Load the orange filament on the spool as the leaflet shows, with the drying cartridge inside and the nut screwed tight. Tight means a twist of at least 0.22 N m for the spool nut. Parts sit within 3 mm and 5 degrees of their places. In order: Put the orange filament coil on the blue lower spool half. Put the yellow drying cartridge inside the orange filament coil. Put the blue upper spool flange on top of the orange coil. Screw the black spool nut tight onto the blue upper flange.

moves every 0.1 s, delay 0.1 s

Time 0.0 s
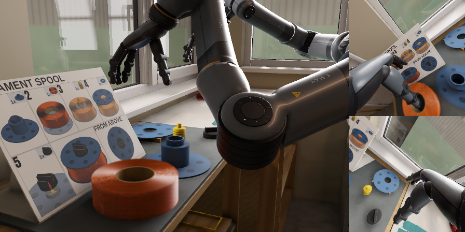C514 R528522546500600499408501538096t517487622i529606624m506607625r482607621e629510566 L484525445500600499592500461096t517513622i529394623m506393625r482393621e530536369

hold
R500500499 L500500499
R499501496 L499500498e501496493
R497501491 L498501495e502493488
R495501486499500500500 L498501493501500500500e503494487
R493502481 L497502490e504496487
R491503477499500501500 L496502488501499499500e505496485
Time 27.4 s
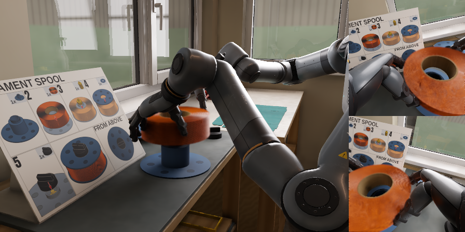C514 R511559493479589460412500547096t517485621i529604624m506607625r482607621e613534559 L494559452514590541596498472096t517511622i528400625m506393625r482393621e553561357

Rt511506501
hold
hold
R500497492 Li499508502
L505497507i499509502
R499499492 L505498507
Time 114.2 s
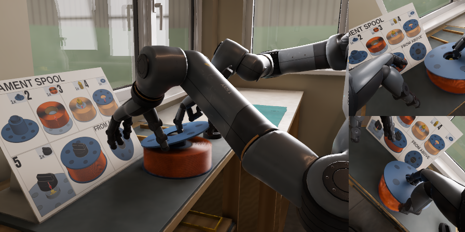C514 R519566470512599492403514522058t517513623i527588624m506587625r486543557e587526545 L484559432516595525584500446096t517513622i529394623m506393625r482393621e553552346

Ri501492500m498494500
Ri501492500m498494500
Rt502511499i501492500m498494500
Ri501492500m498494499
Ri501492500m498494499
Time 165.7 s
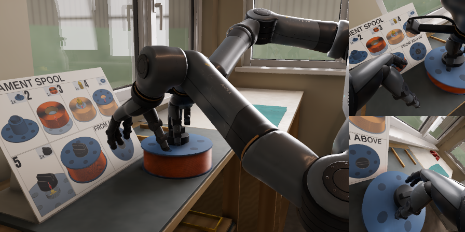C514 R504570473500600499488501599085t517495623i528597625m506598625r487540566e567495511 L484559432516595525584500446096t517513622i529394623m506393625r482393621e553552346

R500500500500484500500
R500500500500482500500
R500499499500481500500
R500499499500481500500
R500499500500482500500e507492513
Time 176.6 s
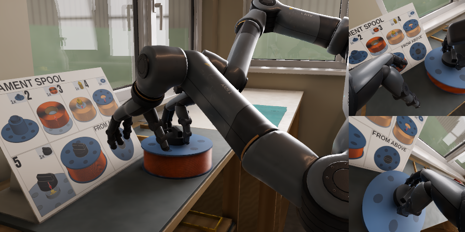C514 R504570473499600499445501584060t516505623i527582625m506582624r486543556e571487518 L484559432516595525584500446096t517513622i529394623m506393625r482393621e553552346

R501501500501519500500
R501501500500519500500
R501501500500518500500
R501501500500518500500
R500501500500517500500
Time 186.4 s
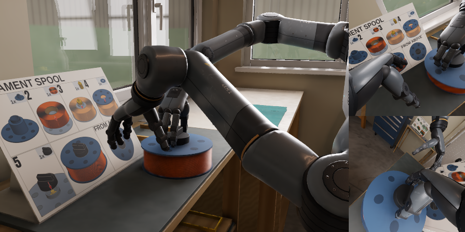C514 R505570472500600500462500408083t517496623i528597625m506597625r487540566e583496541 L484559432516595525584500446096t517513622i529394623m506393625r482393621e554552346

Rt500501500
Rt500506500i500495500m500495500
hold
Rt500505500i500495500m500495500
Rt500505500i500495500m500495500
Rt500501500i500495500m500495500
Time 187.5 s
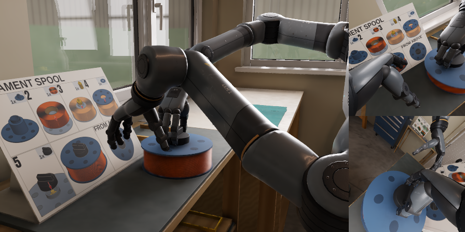C514 R505570473500600500462500408065t517502623i527584625m506584625r487540566e583496541 L484559432516595525584500446096t517513622i529394623m506393625r482393621e554552346

Rt500502500i500499500m500499500
Rt500510501i500497500m500497499r500500499
Rt501518500i500494499m500494498r500500497
Rt501521499i499492499m500492498
Rt501520499i499491499r500500497
Rt501520499i499490499m500490498r500500497
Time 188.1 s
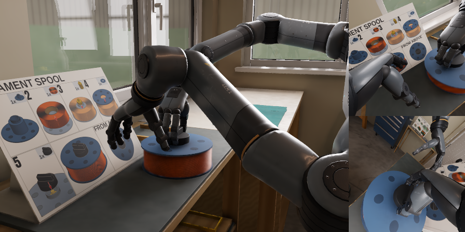C514 R505570473501600500462500408061t517505624i527582624m506582624r487540564e583496541 L484559432516595525584500446096t517513622i529394623m506393625r482393621e554552346

hold
Rr500500497
hold
Rr500501497
hold
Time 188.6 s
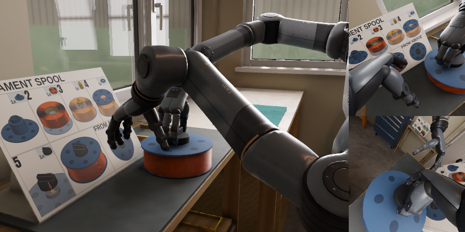C514 R505570473501600500462500408060t517505624i527582624m506582624r487540559e583496541 L484559432516595525584500446096t517513622i529394623m506393625r482393621e554552346

hold
Rr500501499
R500500500500502500500
R500500500500504500500
R499499500500507500500
R499499500500509500500
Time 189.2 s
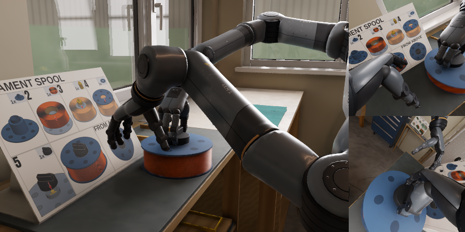C514 R505570473501600500457500410060t517505624i527582624m506582624r487542557e584494541 L484559432516595525584500446096t517513622i529394623m506393625r482393621e554552346

R500499500500511500500e503483497
R500499500500513500500
R499499500500516500500
R499499500500518500500
R499499500500519500500
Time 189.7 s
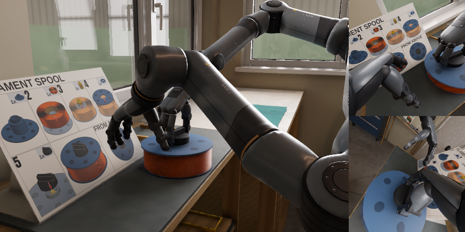C514 R505570473501600500435501424060t516505624i527582624m506582624r487542557e585484538 L484559432516595525584500446096t517513622i529394623m506393625r482393621e553552346

R499499501500519500500
R500499501500519500500e501471480
R501500500500519500500e502491496
R501500500500519500500
R501500501500519500500
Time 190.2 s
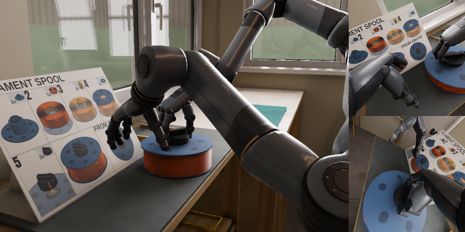C514 R504570473501600500413501451060t516505624i527582624m506582624r487542557e586475533 L484559432517595525584500446096t517513622i529394623m506393625r482393621e554552346

R500500501500519500500
R500500500500519500500
R500499500500519500500
R500500500500519500500
R500500501500519500500e496501496
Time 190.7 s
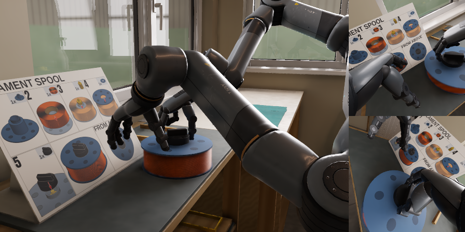C514 R504570473501600500402501481060t516505624i527582624m506582624r487542557e585480536 L484559432516595525584500446096t517513622i529394623m506393625r482393621e554552346

R500499501500518500500
R500499501500518500500
R500499501500519500500
R500499501500519500500
R500499500500519500500e492497487
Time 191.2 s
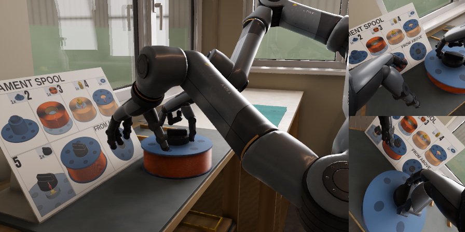C514 R504570473501600499402501519060t516505624i527582624m506582624r487542557e581481532 L484559432516595525584500446096t517513622i529394623m506393625r482393621e553552346

R500499500501518500500
R500499500501518500500
R500499500500519500500
R500499500500519500500
R500499500500518500500e492500485
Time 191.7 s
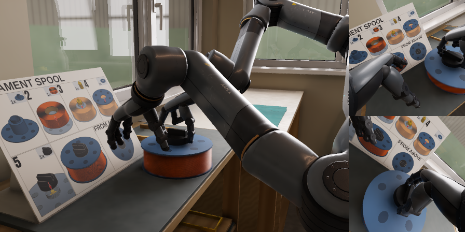C514 R504570473500600499414501552060t516505624i527582624m506582624r487542557e577481525 L484559432516595525584500446096t517513622i529394623m506393625r482393621e554552346

R500499500500518500500t503519500m500491499r500501499
R501499500500519500500
R501500500501519500500
R501500500501518500500
R500500500500518500500e493503485
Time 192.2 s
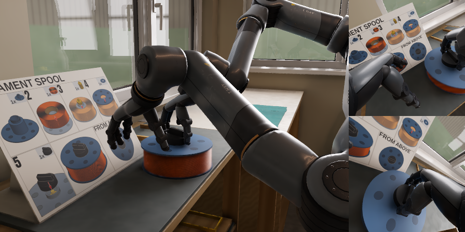C514 R504570473500600499437500578060t517505624i527582624m506582625r486543556e573483518 L484559432516595525584500446096t517513622i529394623m506393625r482393621e553552346

R500500500500519500500
R501500500500519500500
R500500499500518500500
R500500499500518500500
R501500499500519500500e494504485
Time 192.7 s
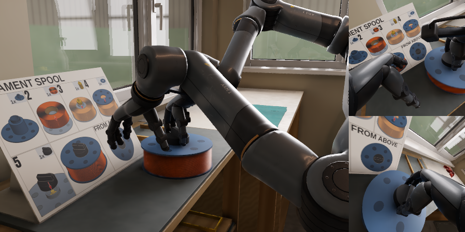C514 R504570473500600499467501594060t517505624i527582624m506582625r486543556e570486511 L484559432516595525584500446096t517513622i529394623m506393625r482393621e553552346

R501500499500518500500e495501483
R501500499500516500500
R501500499500515500500
R501500499500512500500
R500500499500509500500
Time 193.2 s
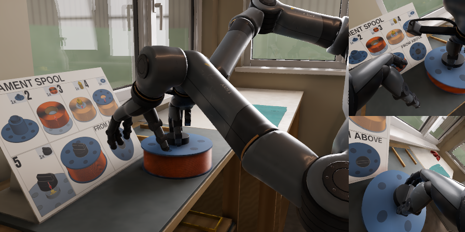C514 R504570473499600499496501600060t517505624i527582624m506582625r486543556e568487505 L484559432516595525584500446096t517513622i529394623m506393625r482393621e553552346

R500500499500507500500
R500500499500505500500
R500500500500503500500
hold
Rt501519499
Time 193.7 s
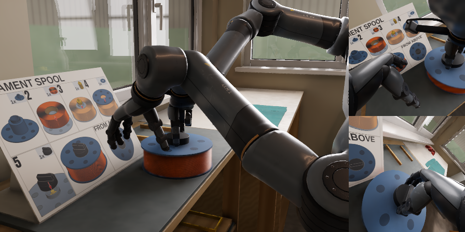C514 R504570473499600499504501600060t517505624i527582624m506582625r486543556e567489504 L484559432516595525584500446096t517513622i529394623m506393625r482393621e554552346

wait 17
Rt500519499
hold
hold
hold
hold
Rt501514500i500493500m500493499
Rt500505500i500497500m500497500
Rt500499500i500501500m500501500
Rt500499500i500501500m500501500
Rt500498500i500502500m500502500
Rt500498500i500502500m500502500
Rt500495500i501507500m500507500r500499502
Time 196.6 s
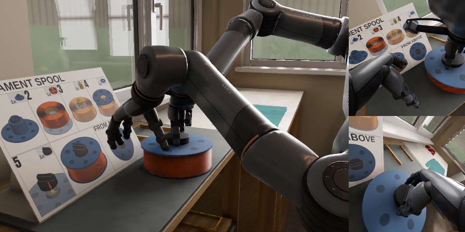C514 R504570473499600499504501600065t516502624i527585625m506585625r486543556e567489504 L484559432516595525584500446096t517513622i529394623m506393625r482393621e554552346

Rt500492500i501512500m500512500r500499505
Rt500495500i501510500r500497506
Rt501499500r500498506
Rr500499505
Rr500500504
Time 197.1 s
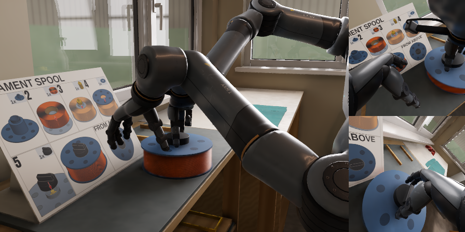C514 R504570473499600499504501600083t517497624i528596625m506597625r487540564e567489504 L484559432516595525584500446096t517513622i529394623m506393625r482393621e554552346

hold
hold
hold
R500499500500498500500
R500499500500496500500
R500499500500493500500e501495501
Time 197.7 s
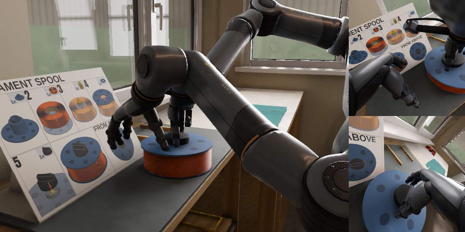C514 R504570473499600499501501600083t517497624i528596625m506597625r487540566e567488504 L484559432516595525584500446096t517513622i529394623m506393625r482393621e554552346

R500500500500491500500
R500500500500489500500
R500500500500487500500
R500500500500484500500
R501500500500482500500
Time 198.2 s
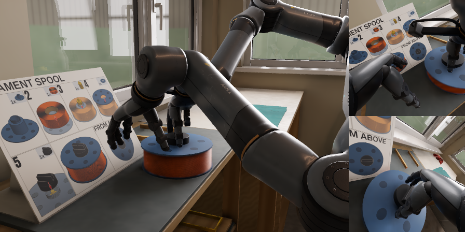C514 R504570473500600499479501598083t517497624i528596625m506597625r487540566e569485508 L484559432516595525584500446096t517513622i529394623m506393625r482393621e554552346

R500500500500482500500e506491510
R500499500500482500500
R500499500500481500500
R500500500500481500500
R499501501500482500500
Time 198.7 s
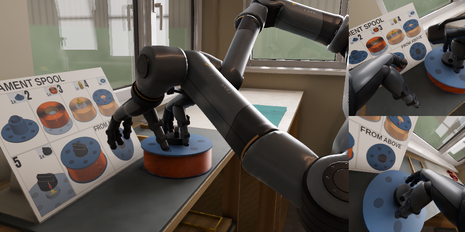C514 R504570473500600500447500585083t517497624i528596625m506597625r487540566e572482514 L484559432516595525584500446096t517513622i529394623m506393625r482393621e553552346

R499500500500482500500
R500500500499481500500e507494513
R501500500499481501500
R501500500500482501500
R500500500500482500500
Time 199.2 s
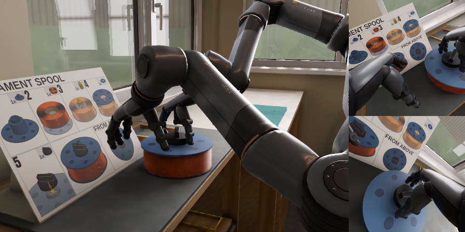C514 R504570473500600500421500561083t517497624i528596625m506597625r487540566e575479521 L484559432516595525584500446096t517513622i529394623m506393625r482393621e554552346

R499500500500482500500
R500500500499482500500
R501499499499481500500e509497513
R501499500500481500500
R500499500500482500500
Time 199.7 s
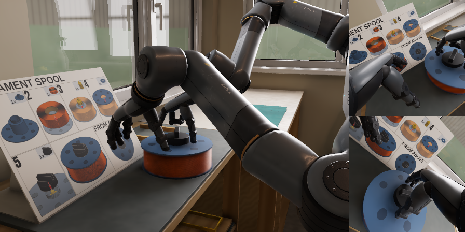C514 R504570473500600500405500531083t517497624i528596625m506597625r487540566e580479528 L484559432516595525584500446096t517513622i529394623m506393625r482393621e554552346

R500500499499482500500
R500500500499481500500
R500500500500481500500
R500499500500482500500e506498506
R500499499500482500500
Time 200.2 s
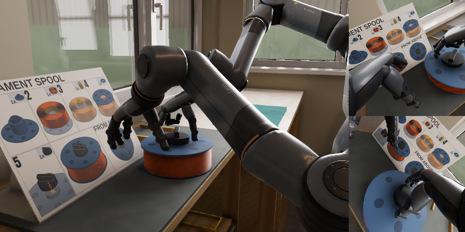C514 R504570473501600500400501496083t517497624i528596625m506597625r487540566e583479533 L484559432516595525584500446096t517513622i529394623m506393625r482393621e554552346

R499499500500482500500
R500501500499482500500
R500501501499482500500
R501500500500481500500e502491496
R501499499500481500500
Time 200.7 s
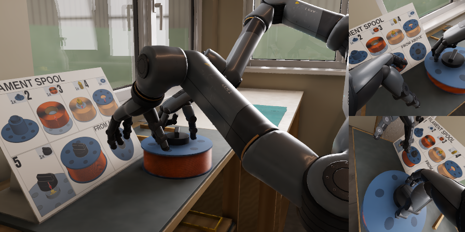C514 R504570473501600500407501462083t517497624i528596625m506597625r487540566e585477535 L484559432516595525584500446096t517513622i529394623m506393625r482393621e554552346

R501499498500482500500
R500499500500483500500e498484483
R499499500500483500500e497491488
R499499500500483500500
R502500499500482500500
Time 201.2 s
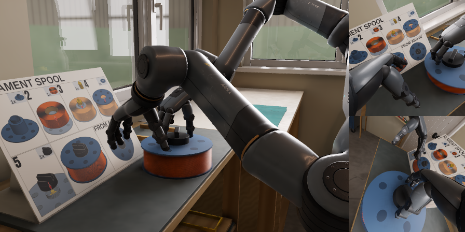C514 R504570472500600500424500435083t517497624i528597625m506597625r487540566e585473531 L484559432516595525584500446096t517513622i529394623m506393625r482393621e554552346

R502501501500481500500
R501500502501481500500
R501500501500482500500
R501499500500484500500
R501500500500487499500
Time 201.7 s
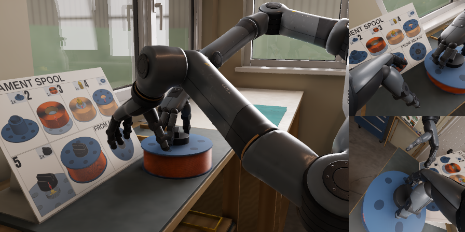C514 R505570473500600500450500414083t517497624i528597625m506597625r487540566e584490541 L484559432516595525584500446096t517513622i529394623m506393625r482393621e554552346

R500500500500490500500
R500500500500492500500
R500500500500494500500
hold
R500500500500499500500
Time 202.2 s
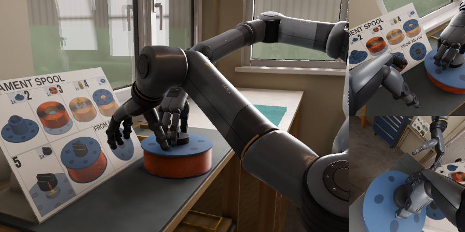C514 R505570473501600500462500408083t517497624i528597625m506597625r487540566e583495541 L484559432516595525584500446096t517513622i529394623m506393625r482393621e554552346

R500500500
hold
Ri500499500
Rt500504500i499495500m500496500
hold
Ri500495500m500496500
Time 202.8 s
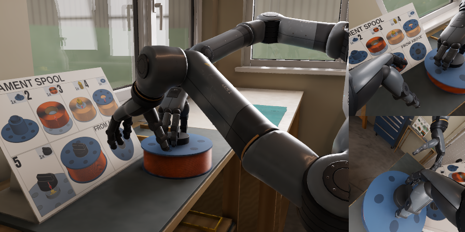C514 R505570473501600500462500408077t517500624i528592625m506594625r487540566e583496541 L484559432516595525584500446096t517513622i529394623m506393625r482393621e554552346

Rt500503500i499495500m500495500
Rt500503500i499495500
Rt500503500i499495500m500495500
Rt500503500i500495500m500495500
Rt499498500i500495500m500495500
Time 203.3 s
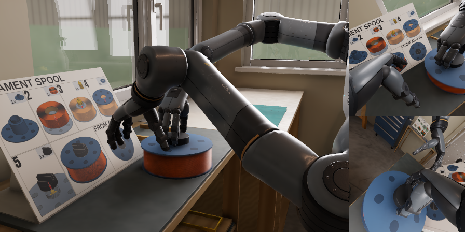C514 R505570473501600500462500408066t517503624i527585625m506587625r487540566e583495541 L484559432516595525584500446096t517513622i529394623m506393625r482393621e554552346

Ri500495500m500495500
Ri500499500m500495500
Rt500499500i500501500m500495500
Ri500499500m500499500
Rt501508501i500495500m500496499r500500499
Rt501515500i499492499m500493498r500500497
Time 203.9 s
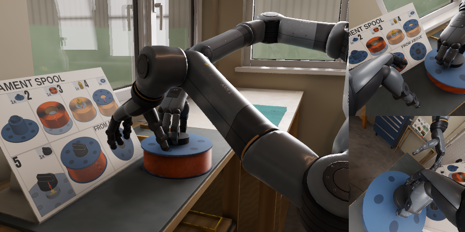C514 R505570473500600500462500408064t517502624i527583625m506582625r487540566e583495541 L484559432516595525584500446096t517513622i529394623m506393625r482393621e554552346

Rt501518500i499490499m500491498
Rm500491498r500500497
Rt501517499i499490499m500490498r500500497
Rr500500497
Rr500500497
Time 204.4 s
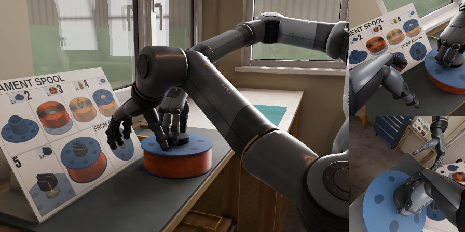C514 R505570473501600500462500408060t517504624i527582624m506582625r487540561e583496541 L484559432516595525584500446096t517513622i529394623m506393625r482393621e554552346

hold
Rt501517500r500501497
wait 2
Rr500501499
hold
R501499500501502500500e500494498
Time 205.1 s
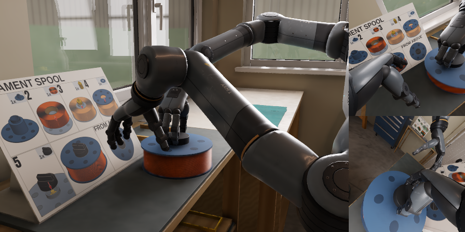C514 R505570473500600500462500408060t517504624i527582624m506582625r487542557e583496541 L484559432516595525584500446096t517513622i529394623m506393625r482393621e554552346

R500499500501504500500e501491498
R500500500500506500500e502491499
R501500500500509500500
R501500501500511500500
R500500501500513500500
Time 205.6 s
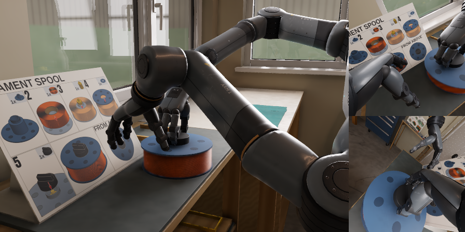C514 R505570472501600500450500413060t516504624i527581624m506581624r487542557e584490540 L484559432516595525584500446096t517513622i529394623m506393625r482393621e553552346

R500500501500516500500
R500500500500518500500e501468485
R500500500501518500500
R500500500501518500500
R500499501500517500500e500466469
